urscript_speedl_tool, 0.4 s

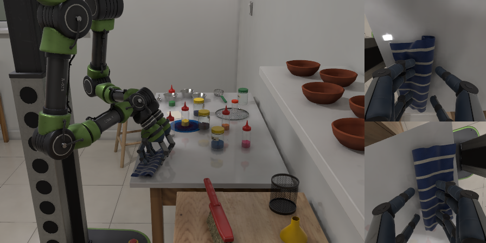R -120 694 1328, -1 100 0, -97 -1 23, 41, tips 0 -30 146, 12 29 147, -12 28 147. L -100 699 1408, -3 100 0, 97 3 -23, 40, tips 0 29 146, 12 -28 147, -12 -28 147. Base. Camera 728, 0 37 93, 100 1 0

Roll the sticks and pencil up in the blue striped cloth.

speedl(in_tool([0.006, 0.001, 0.014, -0.06, 0.01, 0.00]), a=5) # right
rq_move(172) # right
set_thumb([0.000, 0.000, 0.000]) # right
set_index([0.000, 0.000, 0.000]) # right
set_middle([0.000, 0.000, 0.000]) # right
speedl(in_tool([0.002, 0.000, 0.012, 0.02, 0.01, 0.00]), a=5) # left
rq_move(175) # left
set_thumb([0.000, 0.000, 0.000]) # left
set_index([0.000, 0.000, 0.000]) # left
set_middle([0.000, 0.000, 0.000]) # left
set_base([0.000, 0.000, 0.000])
